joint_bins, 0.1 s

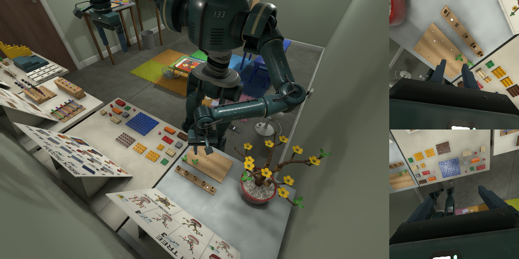R joints -24 138 32 108 -49 77 -143, 408 -266 455, 0 0 -100, 0 -100 0, 110. L joints 62 43 -76 93 69 -85 81, 476 219 152, 0 0 -100, 54 -84 0, 38. Torso joints 491. Base. Camera 839 421 779, -54 -36 -76, -56 83 1

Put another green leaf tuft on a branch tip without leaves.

128 128 128 128 128 128 128 255 123 114 126 116 121 132 140 89 128 128 128 128
